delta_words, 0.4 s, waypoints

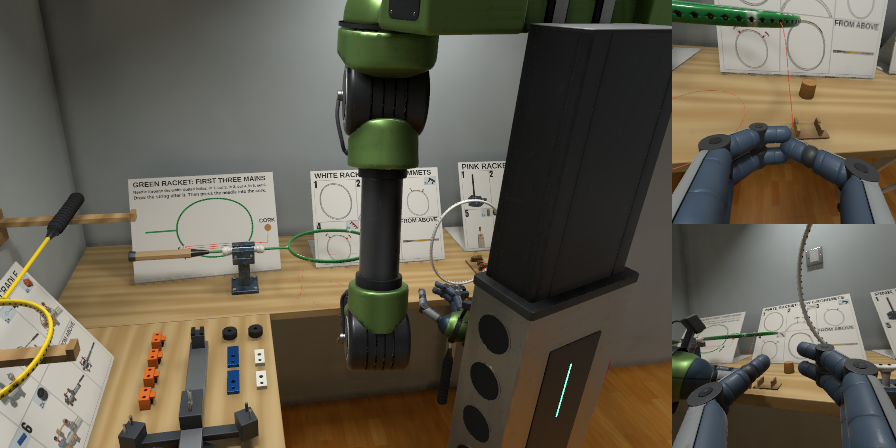R 266 697 1117, -44 -30 85, 89 0 46, 29, tips 0 -24 145, 12 22 146, -12 22 146. L 129 751 1177, -4 40 92, 100 0 4, 0, tips 0 5 130, 12 -2 131, -12 -2 131. Base. Camera 1561, 1 42 91, 100 -3 0

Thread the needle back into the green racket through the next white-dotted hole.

R right 0 close 1t500500500i500500500m500500500 L left 1 down 9 near 7 tipnear 3t500495497i500504498m500504498 B500500500
